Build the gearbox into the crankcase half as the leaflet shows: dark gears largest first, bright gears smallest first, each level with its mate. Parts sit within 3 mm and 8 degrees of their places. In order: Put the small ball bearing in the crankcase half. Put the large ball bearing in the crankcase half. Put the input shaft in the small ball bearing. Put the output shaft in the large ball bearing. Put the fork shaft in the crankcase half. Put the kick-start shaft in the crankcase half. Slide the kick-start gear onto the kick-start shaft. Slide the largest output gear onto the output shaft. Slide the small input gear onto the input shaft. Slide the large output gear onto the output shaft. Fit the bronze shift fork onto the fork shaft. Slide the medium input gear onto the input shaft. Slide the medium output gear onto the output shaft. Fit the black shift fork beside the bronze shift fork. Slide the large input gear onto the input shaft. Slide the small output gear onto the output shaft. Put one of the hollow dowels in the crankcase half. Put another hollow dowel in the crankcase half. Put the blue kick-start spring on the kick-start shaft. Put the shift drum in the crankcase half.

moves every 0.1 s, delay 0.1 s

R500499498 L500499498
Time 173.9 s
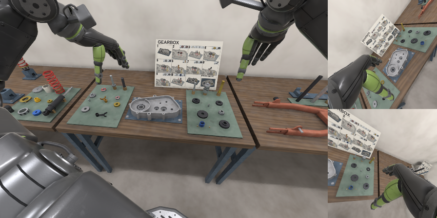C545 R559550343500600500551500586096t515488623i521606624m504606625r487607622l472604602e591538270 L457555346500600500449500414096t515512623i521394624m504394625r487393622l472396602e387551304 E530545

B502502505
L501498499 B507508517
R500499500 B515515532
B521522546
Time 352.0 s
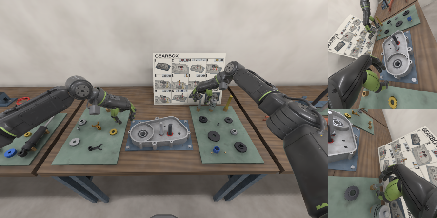C543 R551617389500600500413500549038t515521624i524573625m506573625r490540566l478539560e586568306 L458610347500600500414500449034t515478624i524429625m506429625r490460566l478461559e386572282 E500543

L501498499
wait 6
R500500498t500503500i500497500m500497500
R500501498t500504500i500496500m500496500
R501501499t500504500i500496500m500496500
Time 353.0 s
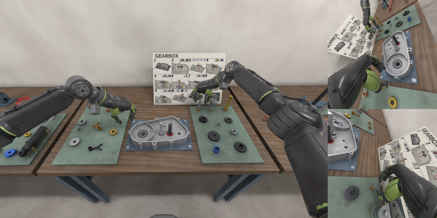C543 R551617389500600500413500549037t515521624i524573625m506573625r490540566l478539560e586568306 L459610347500600500414500449034t515478624i524429625m506429625r490460566l478461559e386572282 E500543

Rt500503500i500496500m500496500
Rt500503500i500496500m500496500
Rt500503500i500496500m500496500
Rt500503500i500496500m500496500
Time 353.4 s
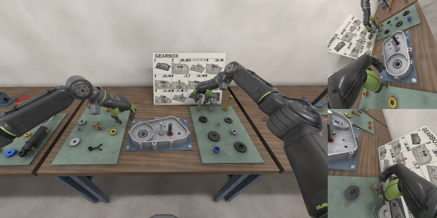C543 R552618389500600500413500549027t515526624i524567625m506567625r490540566l478539560e586568306 L459610347500600500414500449034t515478624i524429625m506429625r490460566l478461559e386572282 E500543

Rt500503500i500496500m500496500
Rt500503500i500496500m500495500
Rt500498500i500496500m500495500
Ri500496500m500495500
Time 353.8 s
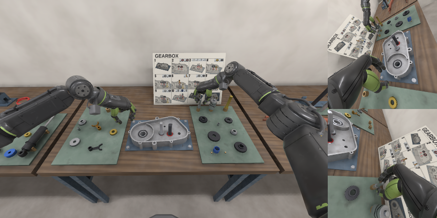C543 R552618389500600500413500549018t515529624i524562625m506562625r490540566l478539560e586568306 L459610347500600500414500449034t515478624i524429625m506429625r490460566l478461559e386572282 E500543

Ri500495500m500495500
Ri500495500m500495500
Ri500495500m500495500
Ri500495500m500495500
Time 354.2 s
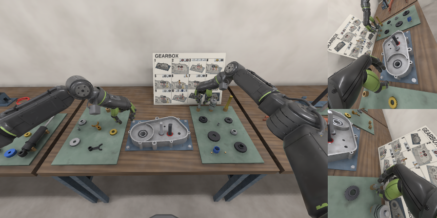C543 R552618389500600500413500549015t515526624i524556625m506556625r490540566l478539560e586568306 L459610347500600500414500449034t515478624i524429625m506429625r490460566l478461559e386572282 E500543

Rt500501500i500498500m500499500
Rt500506499i499499499m500499498r500500499l500500499
Rt500510498i499498498m499497497r500500497l501500497
Rt501509498i499497498
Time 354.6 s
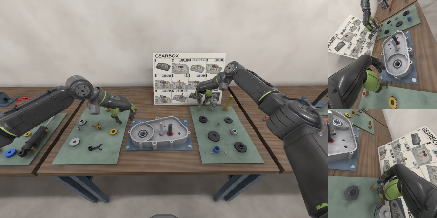C543 R552618389500600500413500549010t515528624i524553625m507553625r490540566l478539559e586568306 L459610347500600500414500449034t515478624i524429625m506429625r490460566l478461559e386572282 E500543

Rt501507499i499496499m500495499r500500497l501501497
Rm500496499r500500497
Rt500504499i499496499m500496499r500500497l500500498
Rt500506498i499495498m500495498r500500497l500500498
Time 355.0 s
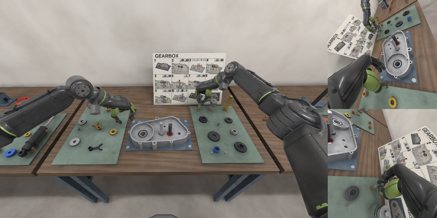C543 R552618389500600500413500549002t516534623i523552625m506551625r490540562l479540556e586568306 L459610347500600500414500449034t515478624i524429625m506429625r490460566l478461559e386572282 E500543

Rr500500497l500500498
Rt500506499i499495499l500501498
Rm499495498r500501498l500501498
hold
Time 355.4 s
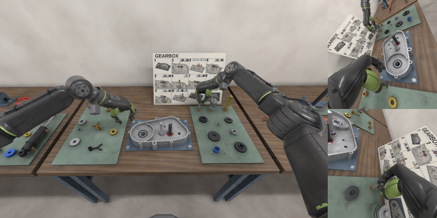C544 R551621391500600500413500550002t516534623i523552625m507551625r490540558l479540553e585571308 L458614350500600500414500449034t515478624i524429625m506429625r490460566l478461559e385575285 E500543

Rl500501499
Rt500506498r499501499l500501499
Rt500508498i499494498m500493498
hold
Rr500502499
R500498498
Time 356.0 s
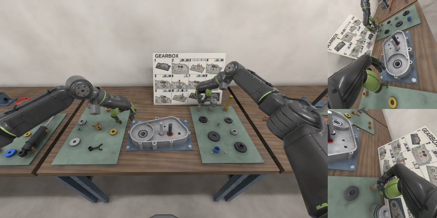C543 R552618389500600500413500549001t516534624i524551625m507550626r490542556l478542551e586568306 L459610347500600500414500449034t515478624i524429625m506429625r490460566l478461559e386572282 E500543

R499496498
R499493498
R499490498
R500486498
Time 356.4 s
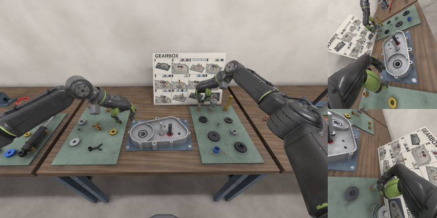C544 R550619391500600500413500550001t516534624i524551625m507549626r490543556l478542551e585571307 L458614349500600500414500449034t515478624i524429625m506429625r490460566l478461559e384575285 E500543

R500485498t500506498i499496499m499496498
R500483499r500500501
R499481499t500507498
R495479496i498495498m499495497e502488500
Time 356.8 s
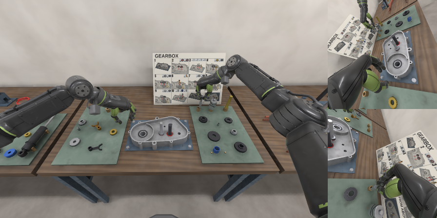C543 R551610389500600500413500549001t516534624i524550626m506549626r490543556l478542551e586565306 L459610347500600500414500449034t515478624i524429625m506429625r490460566l478461559e386572282 E500543

R490479491t500509498r500500499
R482485485
R474493479i499495498
R470498476t500508497
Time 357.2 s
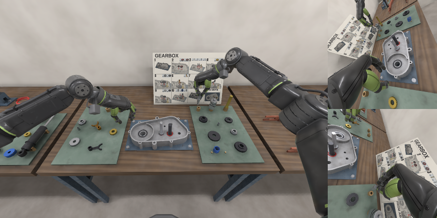C543 R545603384500600500413500549000t516535624i523551626m506548625r490543556l478542551e590561305 L459610347500600500414500449034t515478624i524429625m506429625r490460566l478461559e386572282 E500543

R469500476
R470500477
R470499478e501498499
R469498479
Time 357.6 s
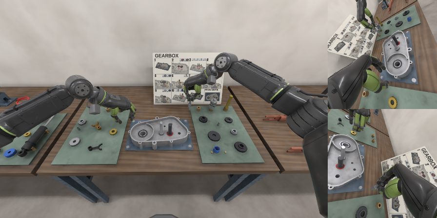C543 R531603374501600500413500549000t516535624i524550625m506548625r490543556l478542551e594562302 L459610347500600500414500449034t515478624i524429625m506429625r490460566l478461559e386572283 E500543

R468497479
R469500478
R470498479
R470499478e493496504
